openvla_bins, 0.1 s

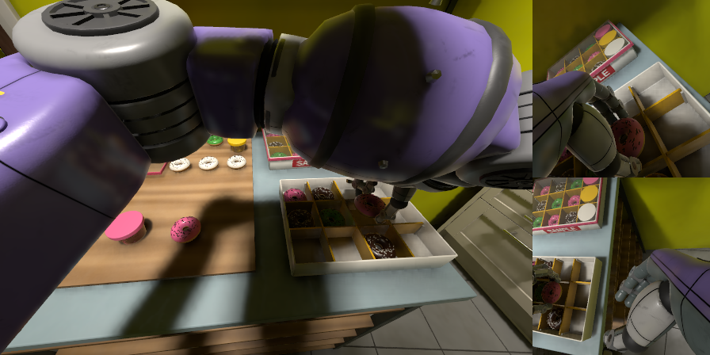R 420 -36 257, -65 76 5, -2 -8 100, 39, tips 15 20 124, 21 74 125, 4 74 125, -12 75 122. L 203 49 340, 1 76 65, 6 65 -76, 49, tips 15 -14 124, 24 -77 125, 6 -78 125, -10 -42 59. Base. Camera 320, 0 -76 -65

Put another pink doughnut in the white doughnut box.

128 128 128 128 128 128 104 128 128 128 128 128 128 128 128 128 128 128 128 128 128 129 128 128 128 93 128 128 128 128 128 128 128 128 128 128 128 128 128 128 128
